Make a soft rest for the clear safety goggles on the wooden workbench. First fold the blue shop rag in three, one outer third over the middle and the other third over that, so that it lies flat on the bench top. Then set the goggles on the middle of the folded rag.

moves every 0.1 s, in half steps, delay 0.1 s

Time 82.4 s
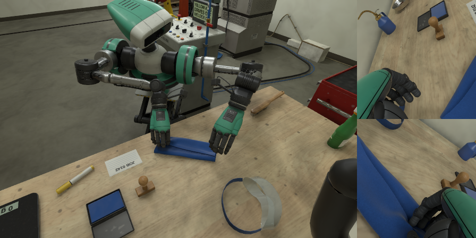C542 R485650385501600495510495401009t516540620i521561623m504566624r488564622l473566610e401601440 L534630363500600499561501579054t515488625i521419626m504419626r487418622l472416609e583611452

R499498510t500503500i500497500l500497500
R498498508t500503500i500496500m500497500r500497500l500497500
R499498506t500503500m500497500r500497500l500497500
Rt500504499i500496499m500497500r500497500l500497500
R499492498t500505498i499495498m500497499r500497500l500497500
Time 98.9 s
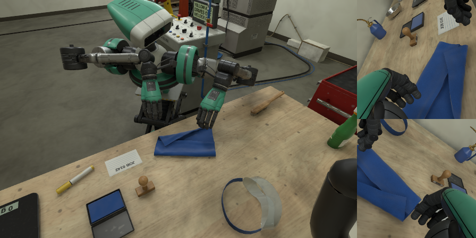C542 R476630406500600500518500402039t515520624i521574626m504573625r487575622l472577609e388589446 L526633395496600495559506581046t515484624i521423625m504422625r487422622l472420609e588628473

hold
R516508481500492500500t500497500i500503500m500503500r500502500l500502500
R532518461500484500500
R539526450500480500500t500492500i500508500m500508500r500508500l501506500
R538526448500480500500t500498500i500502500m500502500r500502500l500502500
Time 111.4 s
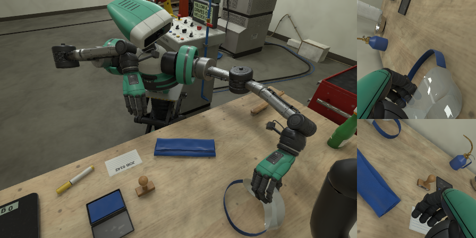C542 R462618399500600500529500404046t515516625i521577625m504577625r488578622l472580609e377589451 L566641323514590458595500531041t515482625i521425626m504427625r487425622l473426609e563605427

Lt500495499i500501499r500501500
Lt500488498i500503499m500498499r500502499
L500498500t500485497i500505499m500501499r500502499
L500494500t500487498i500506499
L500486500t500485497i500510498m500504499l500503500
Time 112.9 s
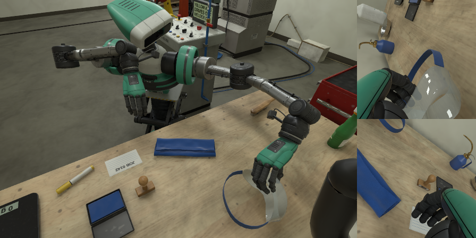C542 R462618399500600500529500404046t515516625i521577625m504577625r488578622l472580609e377590451 L564631325514590458595500531038t515480624i521425625m504428625r487424622l472430609e564601428

L466486540500504500500
L449478562498508501500
L438476579499510503500
L431478586501510502500
L427482588503510501500
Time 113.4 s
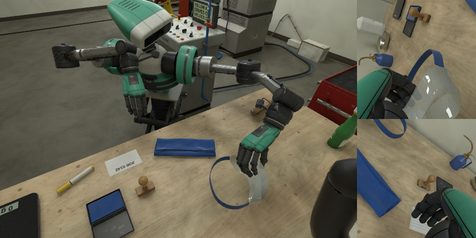C542 R463618399500600500529500404046t515516625i521577625m504577625r488578622l472580609e377590451 L552627340511590457597500526038t515480624i521425625m504428625r487424622l472430609e577605443

L426490586500510500500
L427496588500508500500
L427502588501508502500
L427506588503508501500
L426510586503510501500
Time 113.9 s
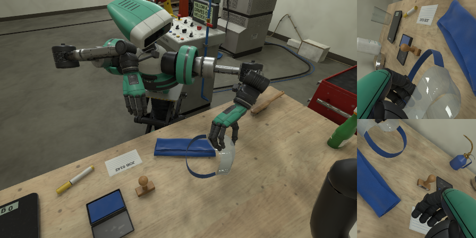C542 R462618399500600500529500404046t515516625i521577625m504577625r488578622l472580609e377590451 L534626362509589456598500519038t515480624i521425625m504428625r487424622l472430609e584613455

L426510586503510501500
L433516582501508502500e512524530
L442526574501506502500e510522531
L457540555501506502500e509516530
L472550534e503520524
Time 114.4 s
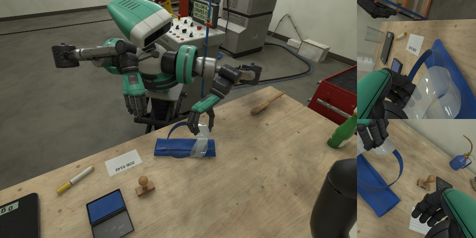C542 R462618399500600500529500404046t515516625i521577625m504577625r488578622l472580609e377589451 L518632381506589456599500512038t515480624i521425625m504428625r487424622l472430609e586619463

L485546517
L492532510
L497522507
hold
hold
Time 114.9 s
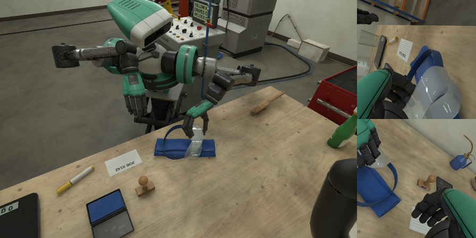C542 R462618399500600500529500404046t515516625i521577625m504577625r488578622l472580609e377589451 L516639383505590456599500512038t515480624i521425625m504429624r487424622l472430609e587622466

hold
Lt500491499i500506500m500501500
Lt500498500i500501500r500501500
Lt500501500i500499500m500499500r500499500l500499500
Lt500501500i500498500m500498500r500498500l500498500
Lt500501500i500498500m500497500r500497500l500497500
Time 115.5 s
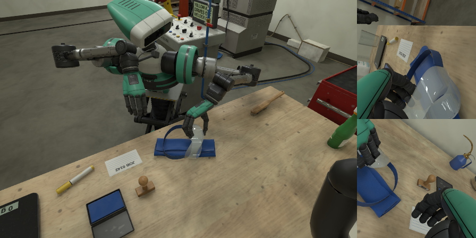C542 R462618399500600500529500404046t515516625i521577625m504577625r488578622l472580609e377589451 L516639383505590456599500512041t516482625i521424625m504428625r487424622l472430609e587622466

Lt500502500i500498500m500497500r500497500l500497500
Lt500506500i500494500m500492500r500493500l500491500
Lt499507500i500494500m500491501l501489500
hold
Lr500499500l500495500
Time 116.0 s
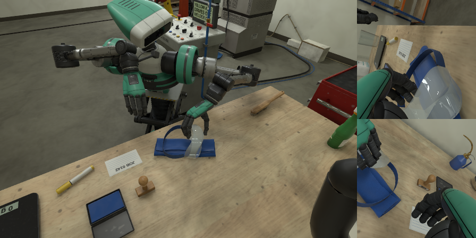C542 R462618399500600500529500404046t515516625i521577625m504577625r488578622l472580609e377589451 L516639383505590456599500511057t515489625i521417625m504418625r487416622l473417609e587622466

Lm500499500l499497500
hold
L500494500t500502500i500498500m500498500r500498500l500498500
L500476500l500498500
L501456502t500503500i500496500m500496500r500497500l500496500
L508436502r500497500
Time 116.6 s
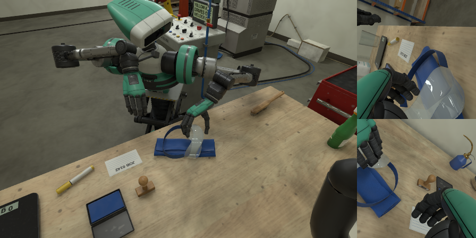C542 R462618399500600500529500404046t515516625i521577625m504577625r488578622l472580609e377589451 L516635383505590456599500511063t515492625i521415625m504415626r487414622l472412609e587621464

L517426504t500503500i500497500m500497500r500497500l500497499
L531422509
L543426516
L549434519l501500500
L549442519l501501501
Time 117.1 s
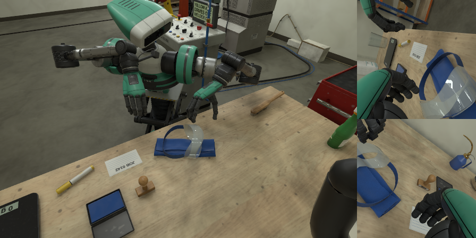C542 R462618399500600500529500404046t515516625i521577625m504577625r488578622l472580609e377589451 L524617386505590456599501511068t515495625i521412625m504412626r487411622l472409608e586619462

L543452516
L533464512l500501500
L518480506l500499500
hold
Ll499497499
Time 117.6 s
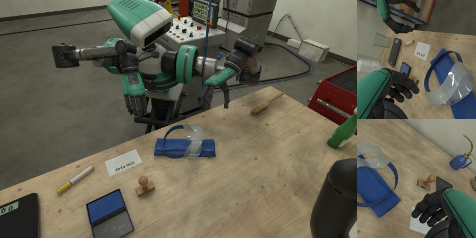C542 R462618399500600500529500404046t515516625i521577625m504577625r488578622l472580609e377589451 L531609388505590456599501511068t515495625i521412625m504412626r487411622l473411609e586619462

hold
hold
hold
hold
hold
